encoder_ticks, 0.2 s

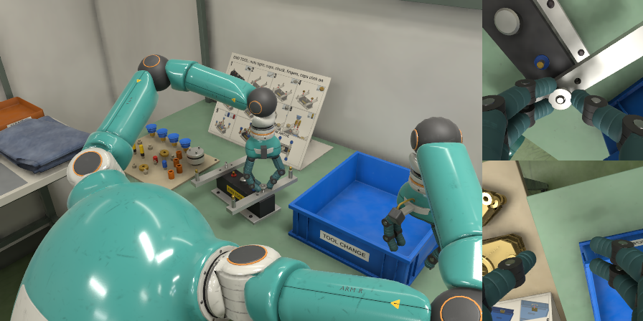R joints 109 111 -54 118 118 -106 -42, 368 -380 183, 0 0 -100, 15 99 0, 51, tips 0 -34 145, 12 34 147, -12 34 147. L joints 138 56 -93 107 -66 80 31, 451 63 93, -1 -1 -100, 71 -71 0, 13, tips 0 16 145, 12 -14 146, -12 -15 146. Torso joints 380. Camera -286 -602 774, 60 61 -52, 69 -72 -4
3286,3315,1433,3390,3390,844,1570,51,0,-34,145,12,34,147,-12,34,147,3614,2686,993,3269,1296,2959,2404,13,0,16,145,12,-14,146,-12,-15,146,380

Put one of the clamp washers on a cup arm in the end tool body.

3286,3314,1433,3389,3389,844,1570,51,0,-34,145,12,34,147,-12,34,146,3610,2685,991,3268,1292,2956,2404,0,0,8,142,12,-9,145,-12,-8,144,380
